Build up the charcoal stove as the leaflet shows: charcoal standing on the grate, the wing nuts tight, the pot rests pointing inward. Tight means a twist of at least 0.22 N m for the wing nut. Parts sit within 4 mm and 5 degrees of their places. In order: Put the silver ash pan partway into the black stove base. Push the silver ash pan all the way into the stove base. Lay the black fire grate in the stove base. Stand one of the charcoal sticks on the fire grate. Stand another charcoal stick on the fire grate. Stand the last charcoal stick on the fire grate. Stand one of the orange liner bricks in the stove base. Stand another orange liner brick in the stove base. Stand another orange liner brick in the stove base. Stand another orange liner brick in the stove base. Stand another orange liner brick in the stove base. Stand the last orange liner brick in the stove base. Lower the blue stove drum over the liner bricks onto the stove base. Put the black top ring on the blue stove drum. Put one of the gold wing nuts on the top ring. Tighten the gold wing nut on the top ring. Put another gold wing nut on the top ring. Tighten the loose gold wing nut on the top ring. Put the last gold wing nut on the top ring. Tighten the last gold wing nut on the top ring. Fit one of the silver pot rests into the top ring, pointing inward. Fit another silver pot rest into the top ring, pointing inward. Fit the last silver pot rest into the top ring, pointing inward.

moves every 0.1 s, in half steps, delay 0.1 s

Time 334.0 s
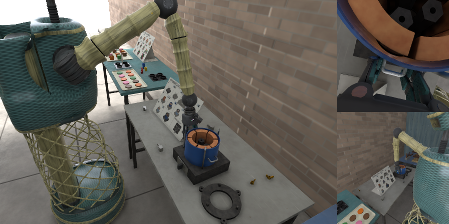C532 R539688490510597479410500456050e497520527

R500504500500500500508
R500502500
hold
hold
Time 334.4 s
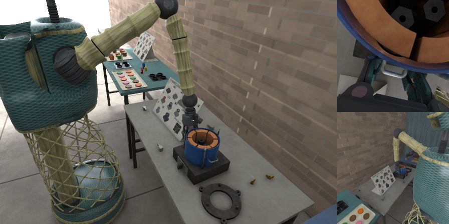C532 R540689490510597479410500456058e497521526

hold
hold
hold
hold
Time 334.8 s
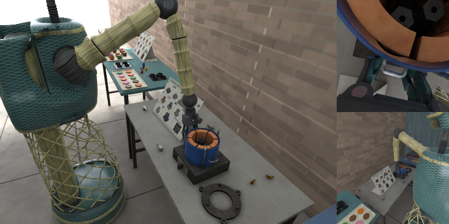C532 R540689490510597479410500456058e497521527

R498496504
R496490506
R496476504
R498458502
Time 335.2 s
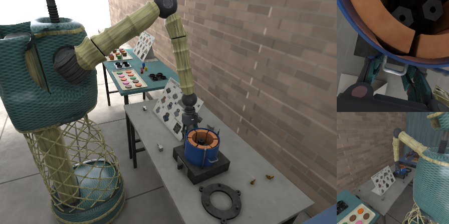C532 R539687491510597479410500456058e495519527

R498436500
R498420500
R500402502
R498394502e436424499
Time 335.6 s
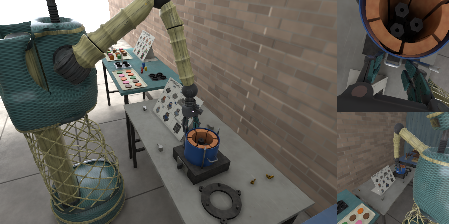C532 R539670491511597479410500456058e486506528

R498394500e434428497
R500400498e434438501
R500414500e442450505
R500428500e452462505
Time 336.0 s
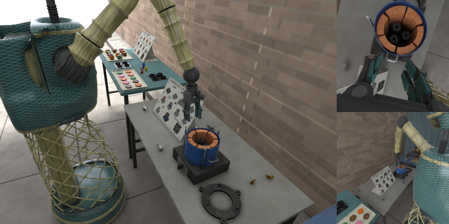C532 R539650491511597479410501456058e475494527

R502446500
R502460500
R502478500
hold
